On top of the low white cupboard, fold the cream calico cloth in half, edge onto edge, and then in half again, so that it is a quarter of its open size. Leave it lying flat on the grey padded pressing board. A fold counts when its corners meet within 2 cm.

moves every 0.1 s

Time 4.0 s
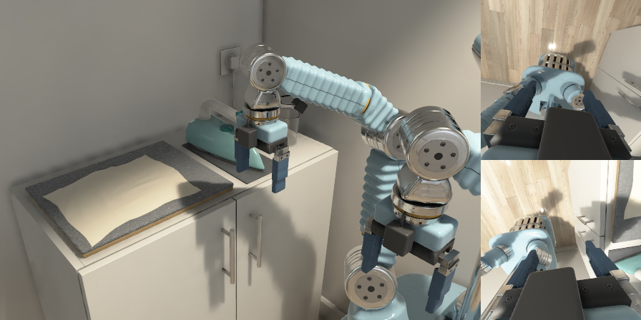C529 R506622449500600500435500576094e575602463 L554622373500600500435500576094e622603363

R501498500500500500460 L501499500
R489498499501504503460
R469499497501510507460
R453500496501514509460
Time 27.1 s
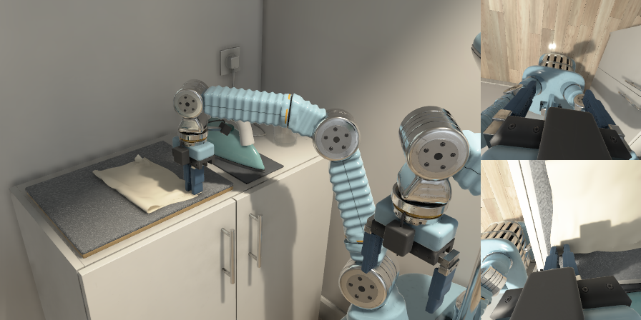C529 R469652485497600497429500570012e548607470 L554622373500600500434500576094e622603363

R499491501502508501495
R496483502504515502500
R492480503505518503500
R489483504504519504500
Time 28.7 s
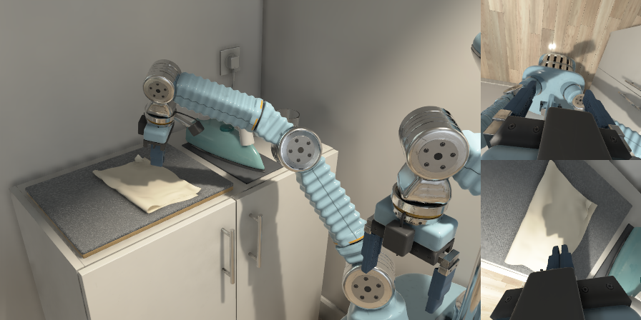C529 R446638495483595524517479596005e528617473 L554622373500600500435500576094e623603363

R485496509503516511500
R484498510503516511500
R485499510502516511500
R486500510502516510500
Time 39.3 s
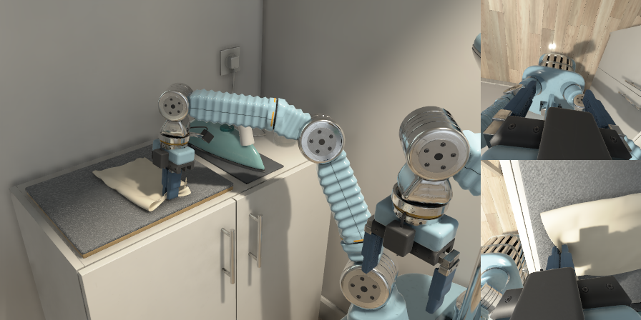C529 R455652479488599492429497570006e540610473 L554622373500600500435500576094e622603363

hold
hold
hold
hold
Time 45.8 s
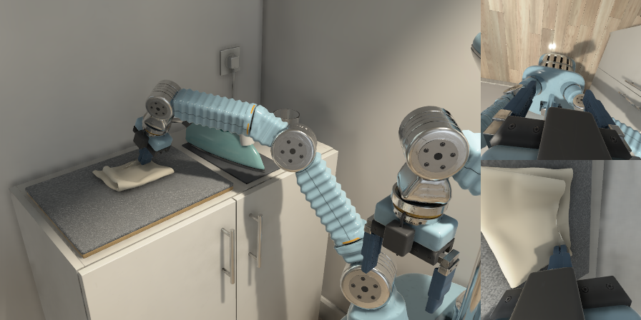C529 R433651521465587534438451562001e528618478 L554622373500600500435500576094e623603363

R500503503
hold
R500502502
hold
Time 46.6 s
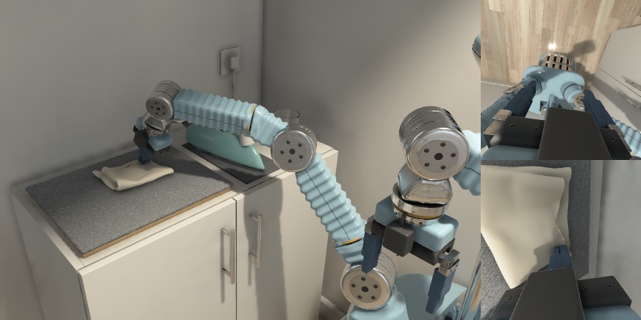C529 R433651521465587534438451562001e528619479 L554622373500600500435500576094e622603363

hold
hold
hold
R501501501
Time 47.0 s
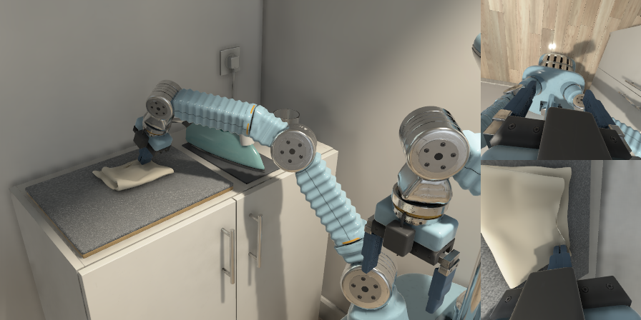C529 R433651521465587534438451562001e527619479 L554622373500600500435500576094e622603363

hold
hold
hold
hold
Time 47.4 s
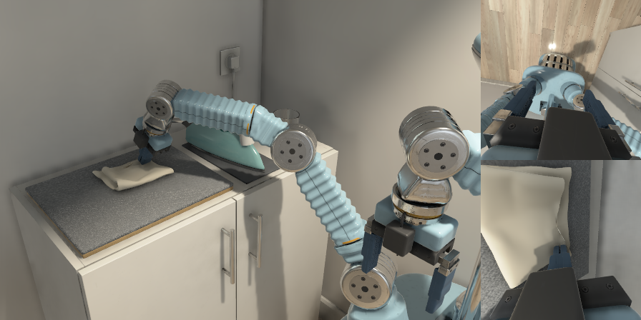C529 R433651521465587534438451562001e528619479 L554622373500600500435500576094e622603363

hold
R501490499498501500540
R501481498495501500540
R503473492495501503540
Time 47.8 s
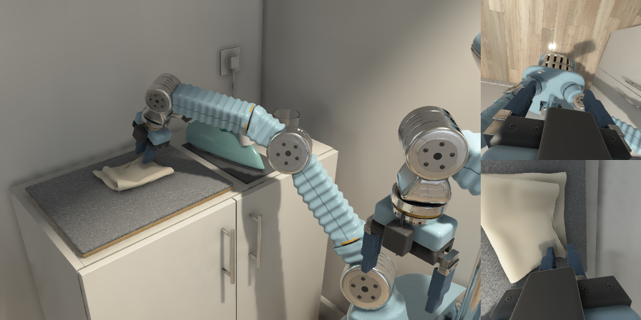C529 R432647521465589530439454564032e526620479 L554622373500600500435500576094e622603363

R505468486495501507540
R509465477494501508540
R511466472492501507500
R513473470491500504500
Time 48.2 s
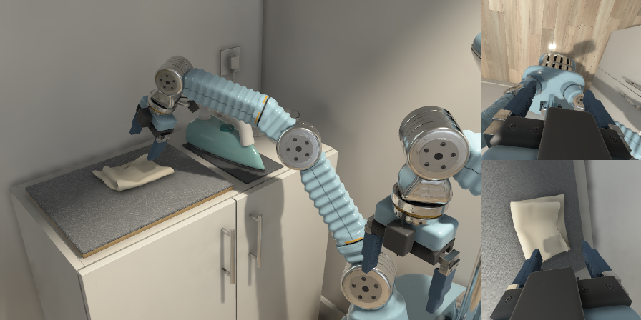C529 R435635513457587524444453569080e530616477 L554622373500600500434500576094e623603363

R514480474491499502500
R510489484494499500500
R505494494497500500500
hold
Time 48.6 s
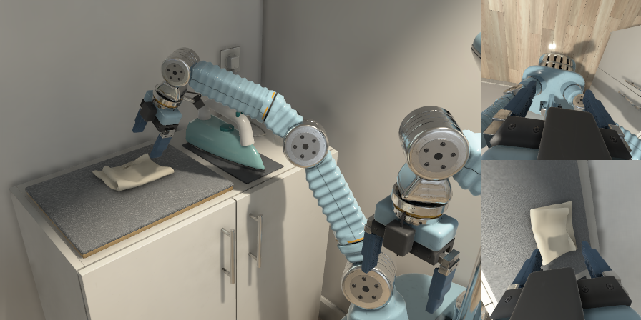C529 R438630505456588516445459572080e533614476 L554622373500600500434500576094e623603363

hold
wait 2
R499503508504500499460
R497508516507499498460
R496512520508499497460
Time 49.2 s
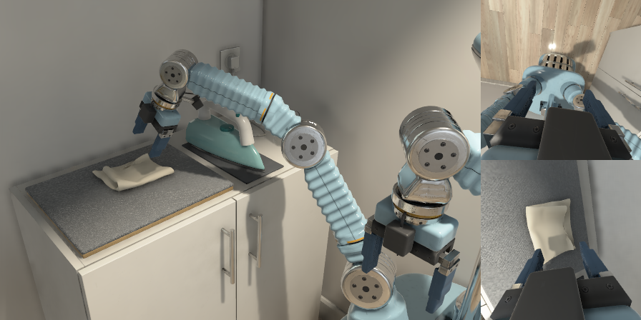C529 R438632509457588520443456570066e532615476 L554622373500600500434500576094e623603363

R496511520508499497460
R496512519508500497460
R496513519508500496466
R497512518508500496500
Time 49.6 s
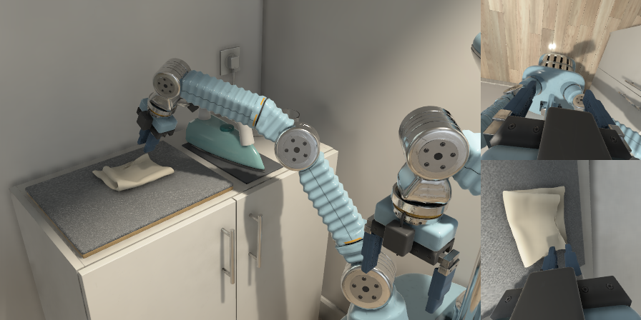C529 R436638517462588529441452565011e529617477 L554622373500600500435500576094e623603363

R497511516507499497500
R499506510505499498500
hold
R501498500
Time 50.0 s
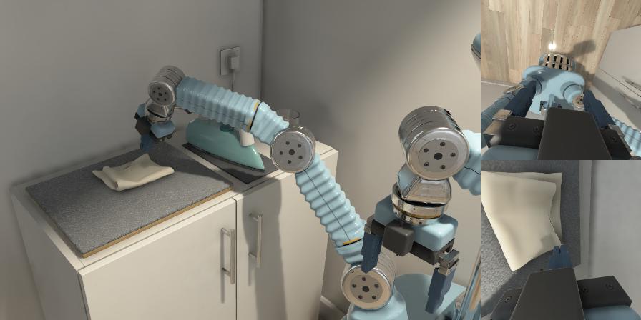C529 R435642521465587535438450561001e527619478 L554622373500600500435500576094e623603363

hold
R501500500
R499506504
R496513508
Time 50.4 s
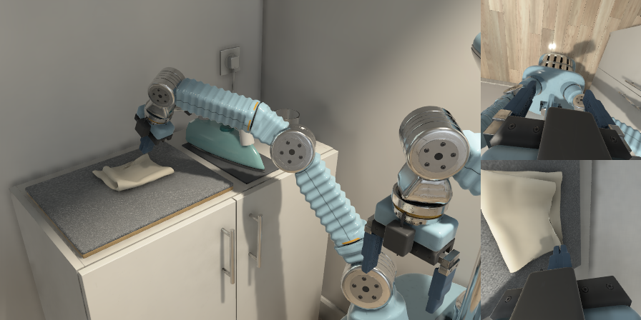C529 R434644522464586535438450561001e527619478 L554622373500600500435500576094e623603363

R495516509500501500500
R496514508
R497511506
R497508506
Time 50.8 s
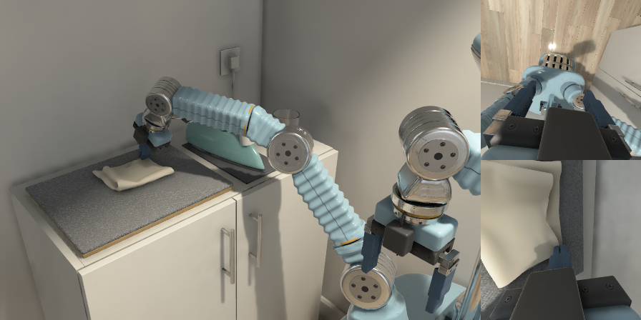C529 R432650525465587536439450561001e526620479 L554622373500600500434500576094e623603363

R498506505
R499504504
R500504502
hold
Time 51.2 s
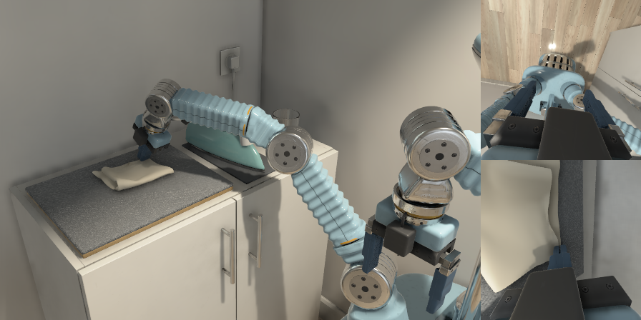C529 R431651526464586536439449561001e525621480 L554622373500600500434500576094e623603363

R500503501
hold
R500502501
hold
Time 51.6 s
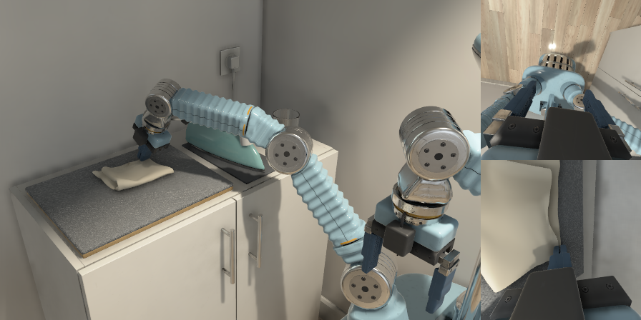C529 R431651526464586536439450561001e525621480 L554622373500600500435500576094e622603363

hold
hold
hold
R500502501
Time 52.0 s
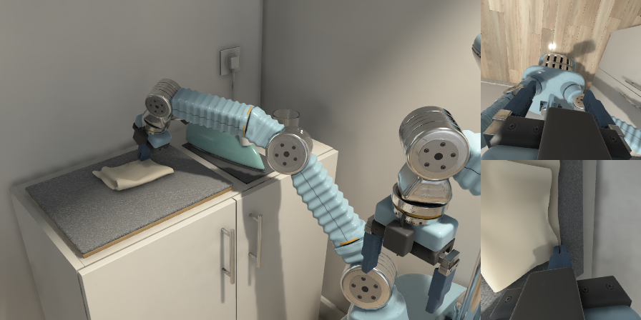C529 R431651526464586536439450561001e525621480 L554622373500600500435500576094e622603363

hold
hold
hold
hold
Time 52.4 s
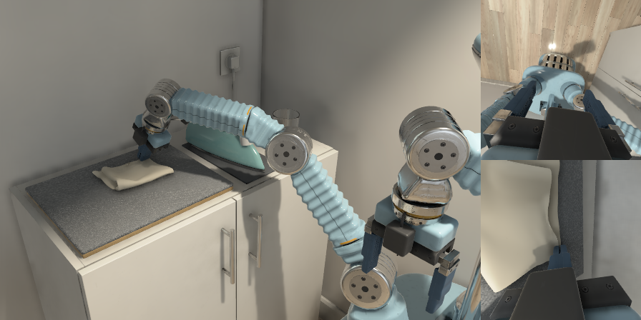C529 R431651526464586536439450561001e525621480 L554622373500600500434500576094e622603363

hold
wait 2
R501489498498501502540
R502480495496501503540
R504470487495501506540
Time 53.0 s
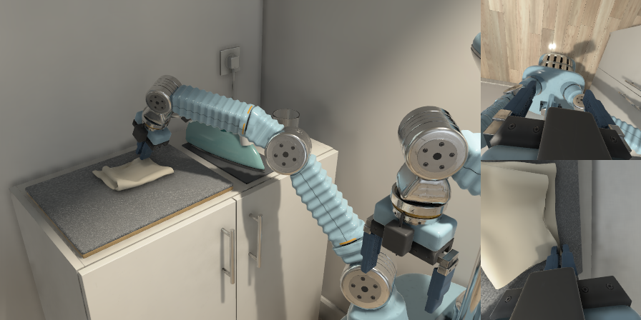C529 R431648525463587533441450563017e525621480 L554622373500600500435500576094e622603363

R507466478495501507540
R511466470493501506540
R514469465490500504539
R516475464489499502500
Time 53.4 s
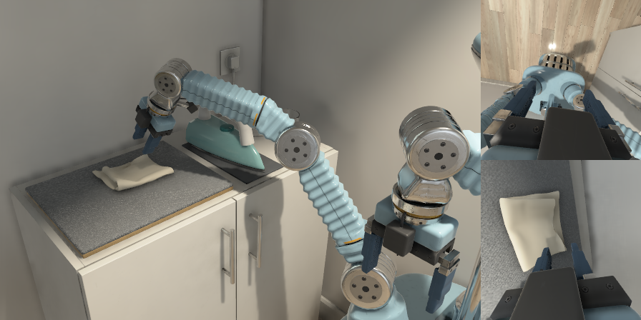C529 R434637516457586527445451568041e530616477 L554622373500600500434500576094e623603363

R516481468490499501500
R511489480493499500500
R505495492
hold
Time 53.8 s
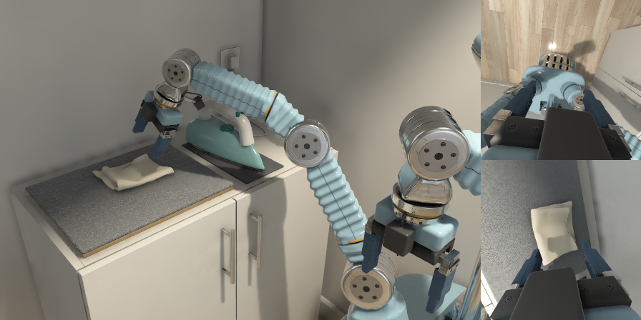C529 R439631506455588516445459572080e534614475 L554622373500600500434500576094e622603363

hold
hold
hold
R499503509501499501460
R497507518502497501460
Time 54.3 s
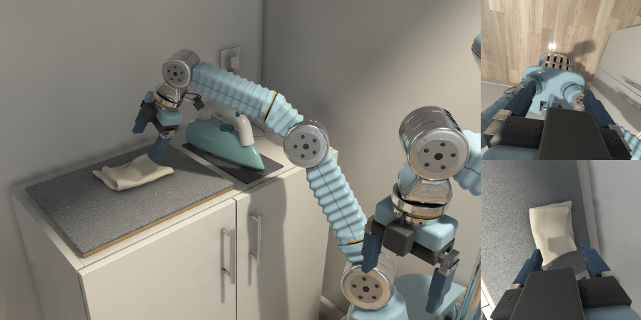C529 R438632508455588517444458571070e534614476 L554622373500600500435500576094e623603363

R496511523503497501460
R496511522503497501460
R497512520503496501460
R497513520503496501472
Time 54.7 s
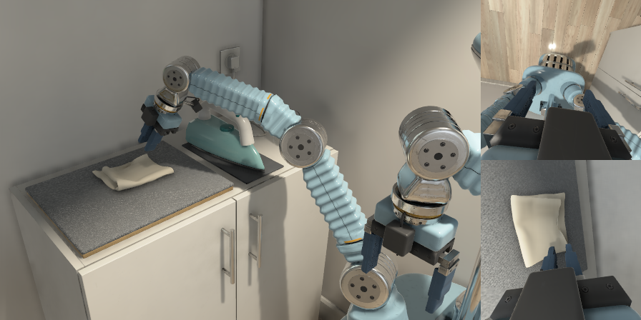C529 R436637517453587517441455567013e533615478 L554622373500600500434500576094e623603363

R497514518504497502500
R497515517504497502500
R497514513503497501500
R498513510502498501500
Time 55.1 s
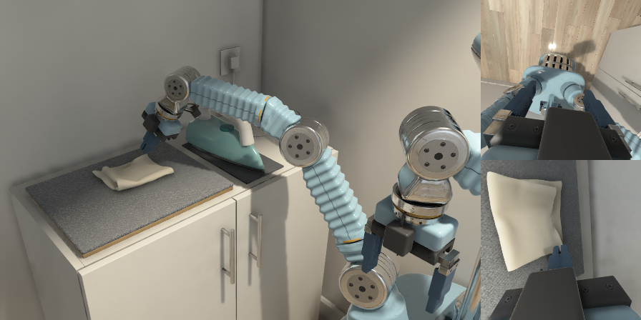C529 R434644523451585519439451562003e533616479 L554622373500600500435500576094e623603363

R499508505
hold
hold
hold
R500501501
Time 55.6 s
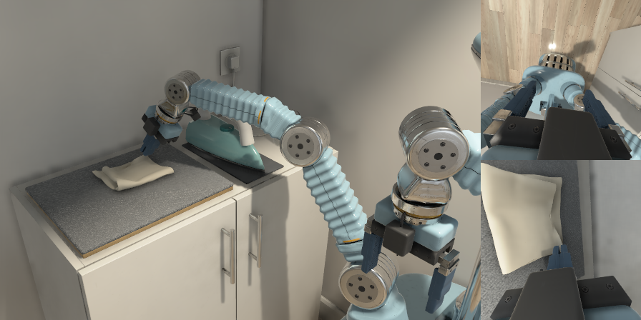C529 R434646524450585520439450561003e534615480 L554622373500600500435500576094e623603363

R498507504501499500500
R496511506
R497510506
R498506503
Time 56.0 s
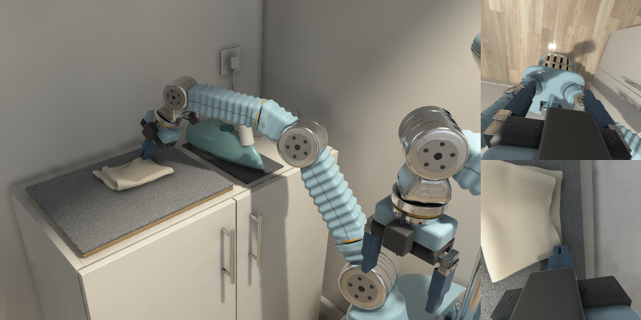C529 R432650526450585520438450561003e533617480 L554622373500600500435500576094e623603363

R500502501500500500500
R500500500
R501500500
R500500499
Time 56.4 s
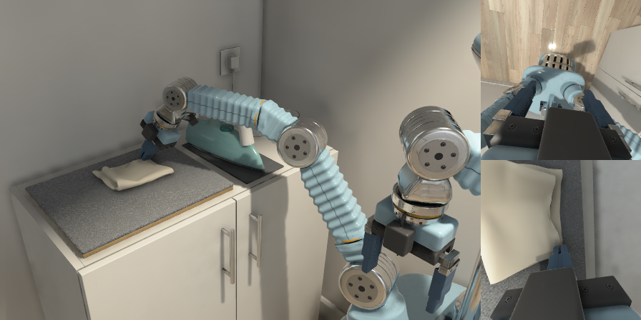C529 R432651526450585520438450561003e532617481 L554622373500600500435500576094e623603363

R498499498
R496499496
R495499495
R496499495
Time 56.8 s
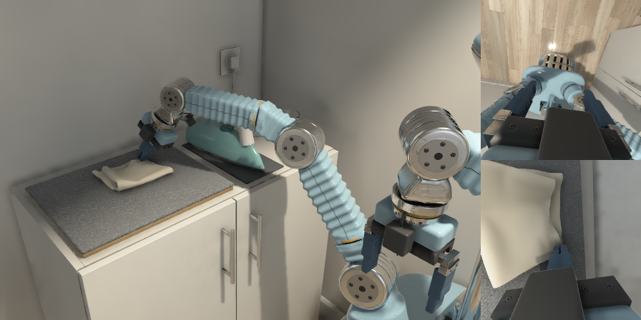C529 R431651525451585520438450560003e531617481 L554622373500600500435500576094e623603363

hold
hold
hold
hold
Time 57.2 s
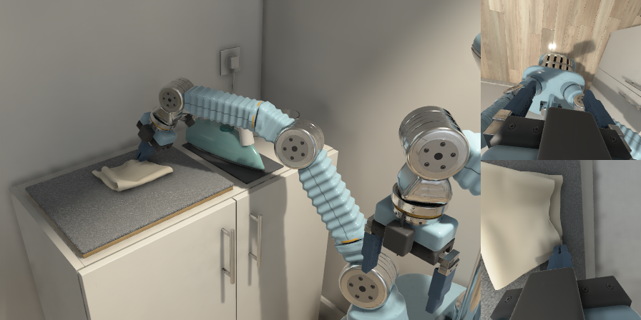C529 R430651524451585520438450561003e531618481 L554622373500600500435500576094e623603363

R501489498498501498540
R502480496497502496540
R504472490498503498540
R507468484500503501540
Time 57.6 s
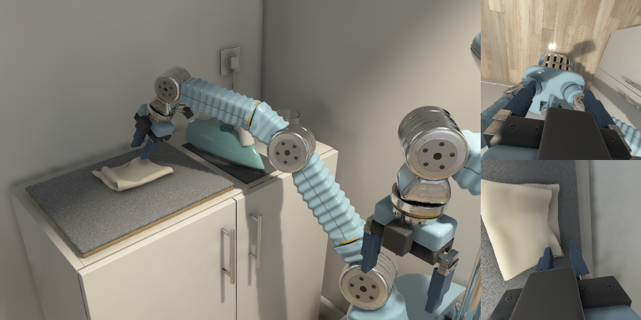C529 R431643522454587519439453564041e527620481 L554622373500600500434500576094e623603363

R511465476500504503540
R513467470499504502540
R515470465497504500531
R517474463496504499500
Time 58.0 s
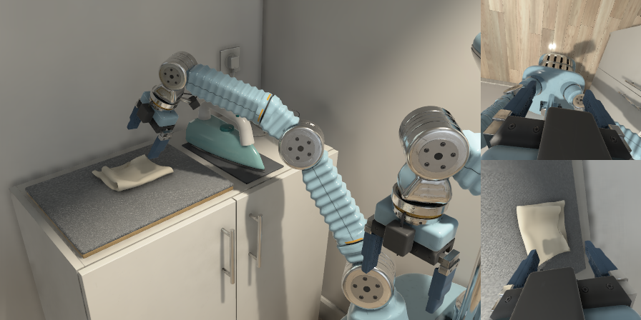C529 R436631509453586520443453568094e531615476 L554622373500600500435500576094e623603363

R518480465495504498500
R518484469495504497500
R512491482496502497500
R506496493
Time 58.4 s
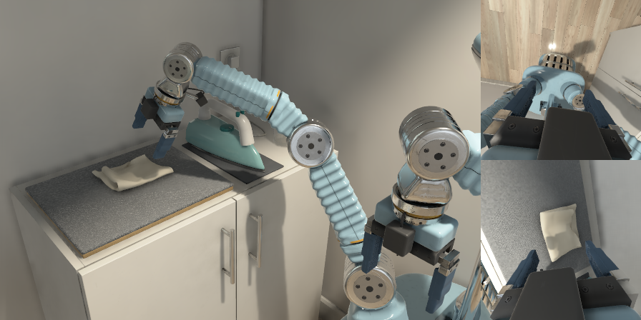C529 R441626499457589517445459573094e535613473 L554622373500600500435500576094e622603363

hold
hold
R496505509494503503460
R492511519487507506460
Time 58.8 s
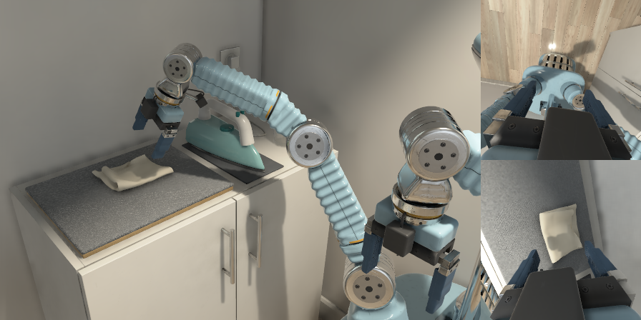C529 R440628501455588513448462576083e534613474 L554622373500600500434500576094e623603363

R489516526483509507460
R490516525483509507460
R490518524483509506473
R491518523483508506500
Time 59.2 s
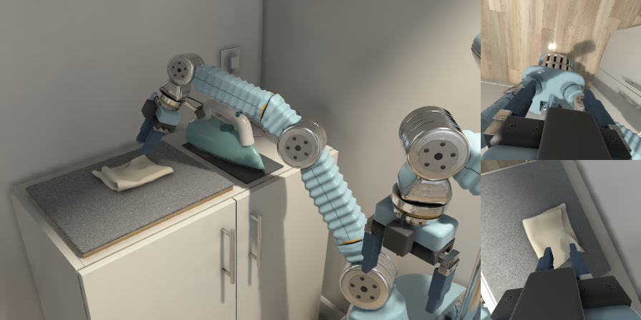C529 R435636511448586498461478590034e532616479 L554622373500600500434500576094e623603363

R491519521483508505500
R492518519484507504500
R493517515485506502500
R496514512488505500500
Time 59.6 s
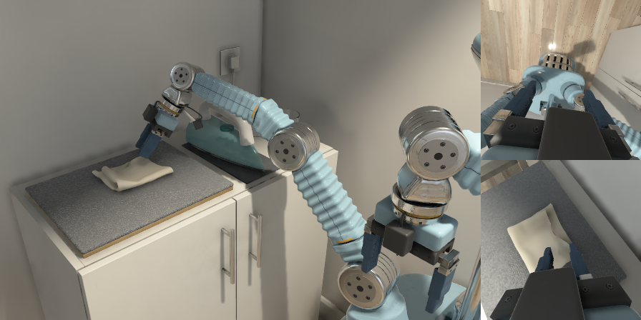C529 R432644518444581485471498596034e528621485 L554622373500600500435500576094e623603363

R499508506493503500500
R500502502497501500500
hold
hold
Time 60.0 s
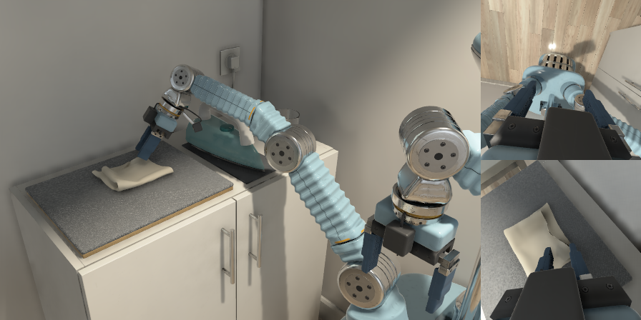C529 R431645520444581482472502596034e527624487 L554622373500600500435500576094e623603363

R501499500
R500505501
R498511503501501500500
R498513504
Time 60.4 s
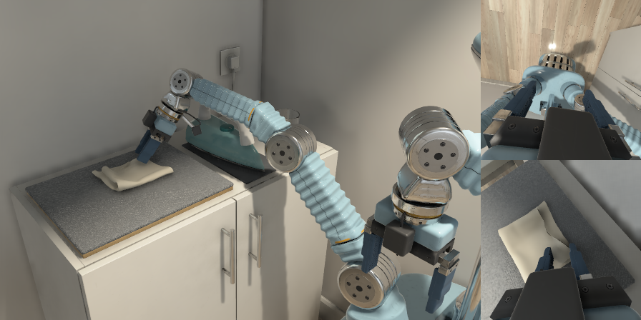C529 R431648520444581483473502596034e527624487 L554622373500600500434500576094e623603363

R498509503
R500505501
hold
R501501500
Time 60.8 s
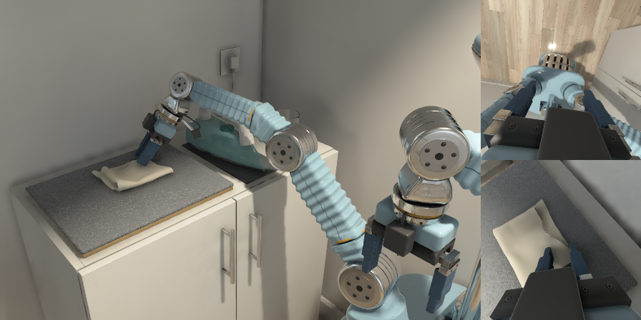C529 R430650521444581483473501596034e527623487 L554622373500600500434500576094e623603363

R501500499500500500496
R501500498
R501500498500500500495
R501500497
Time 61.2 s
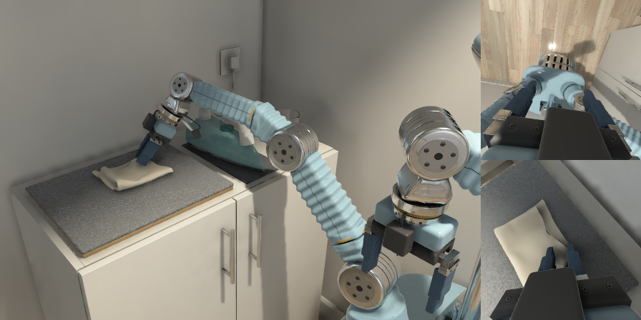C529 R430650520444581483473501596026e528623487 L554622373500600500435500576094e622603363

R502500498500500500497
R501499498
R501499499
hold
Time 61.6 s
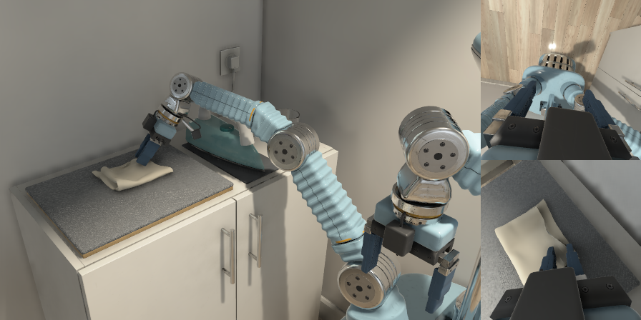C529 R430650520444581483473501596023e528622487 L554622373500600500435500576094e622603363

hold
hold
R501500499
hold
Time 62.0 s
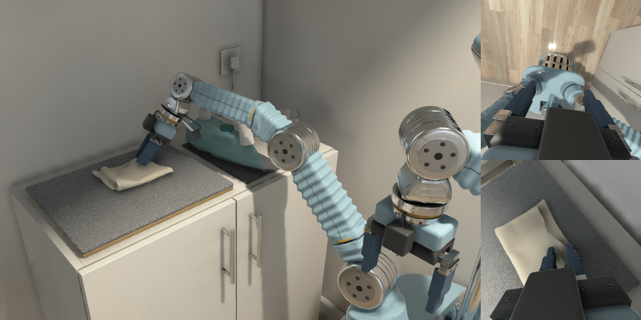C529 R430650520443581483473501596023e528622487 L554622373500600500434500576094e623603363

hold
hold
R502488498506497500500
R503478495512494500522
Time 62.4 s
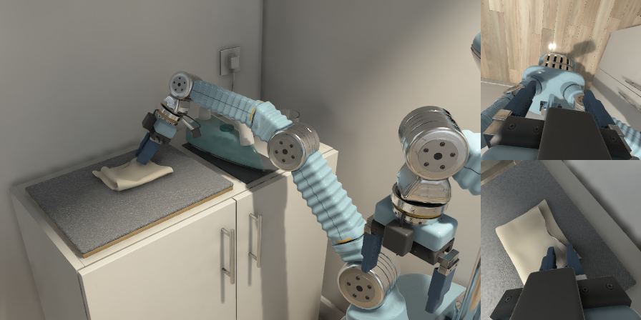C529 R430648519444582486471496596023e528622486 L554622373500600500434500576094e623603363

R505470490516492500500
R507470487517492500540
R509469483518492499540
R511471480517493497540
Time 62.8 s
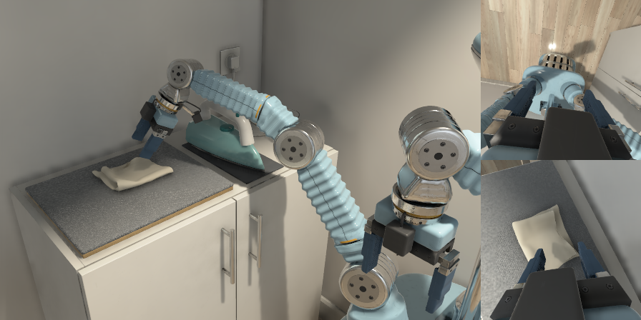C529 R433637514446584500460474588073e531618481 L554622373500600500435500576094e623603363

R513473476517493495528
R515474472517492494500
R518478470515492492500
R520483471513493490500
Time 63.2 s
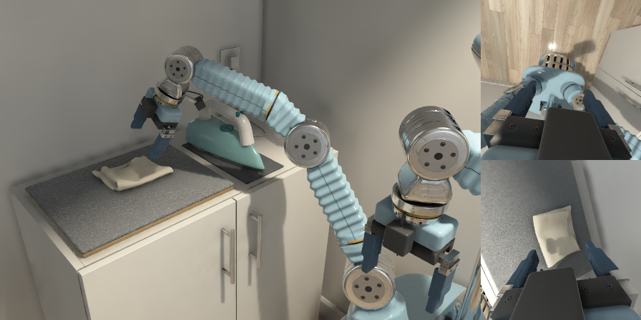C529 R439628502453587514448460576094e534613475 L554622373500600500434500576094e623603363

R514490481508496493500
hold
hold
hold
